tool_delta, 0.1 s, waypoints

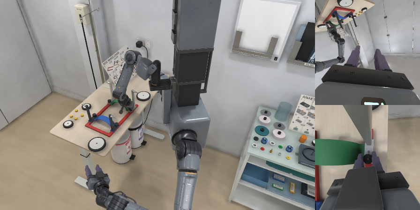R -232 1293 1444, 15 86 48, 95 0 -30, 28. L -334 1008 671, -50 16 85, -80 -45 -39, 44. Base. Camera 2228, 0 66 75, 100 1 0

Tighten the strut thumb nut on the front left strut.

R500499500481499533472 L500501500500500500500 B500500499
